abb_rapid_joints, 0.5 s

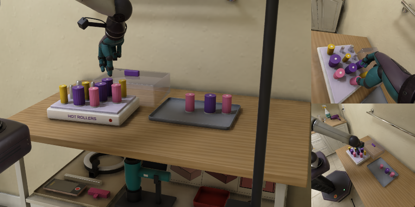R joints 21 22 -19 99 51 62 -102, 490 -165 159, 0 1 -100, 78 62 1, 41, tips 15 19 124, 24 75 125, 7 75 125, -10 40 66, -21 39 59. Torso joints 596. Base. Camera -653 -699 488, 90 29 -34, 30 -95 -2
MoveAbsJ [20.6,21.7,-18.7,98.7,50.8,62.0,-101.5], vmax, fine, tool0;
g_MoveTo 41.4;
Set_thumb [14.9,18.6,124.3];
Set_index [23.9,75.2,125.1];
Set_middle [6.7,74.8,125.2];
Set_ring [-9.7,40.3,65.9];
Set_little [-21.4,38.7,59.4];
Set_torso [595.7];
Set_base [0.0,0.0,0.0];

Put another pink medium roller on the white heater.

MoveAbsJ [29.3,36.7,-20.8,77.5,53.3,69.2,-98.5], vmax, fine, tool0;
g_MoveTo 41.7;
Set_thumb [15.0,18.4,124.3];
Set_index [23.9,74.6,125.1];
Set_middle [6.6,74.9,125.1];
Set_ring [-9.7,40.3,65.8];
Set_little [-21.2,38.6,59.3];
Set_base [-0.1,0.1,0.0];
